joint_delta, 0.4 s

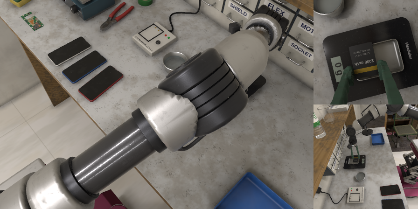R joints 16 63 36 61 -22 60 -75, 726 48 69, 4 21 -98, 100 -5 3, 45. Torso joints 190. Camera 179 -234 808, 36 41 -84, 75 -67 0

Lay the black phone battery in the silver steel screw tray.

R474551498383495560459494
